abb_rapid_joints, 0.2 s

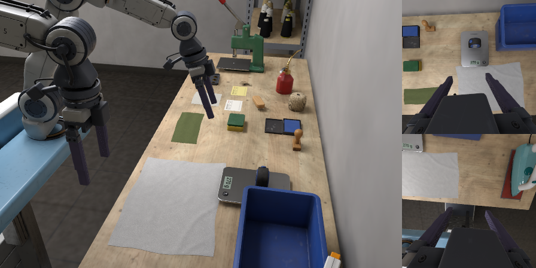R joints -10 -1 106 0 75 10, 595 -130 1231, 0 0 -100, 0 -100 0, 80. L joints 11 18 97 3 48 -8, 763 269 1170, 31 3 -95, 7 -100 -1, 80. Torso joints 787. Camera 903 -640 1651, -16 83 -53, 98 19 0
T_ROB_R: MoveAbsJ [-10.0,-1.1,106.3,0.0,74.8,10.0], vmax, fine, tool0;
T_ROB_R: g_MoveTo 80.0;
T_ROB_L: MoveAbsJ [10.8,17.8,96.6,2.5,47.6,-8.3], vmax, fine, tool0;
T_ROB_L: g_MoveTo 80.0;
Set_torso [786.6];

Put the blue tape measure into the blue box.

T_ROB_L: MoveAbsJ [7.3,27.5,92.4,1.1,37.9,-3.2], vmax, fine, tool0;
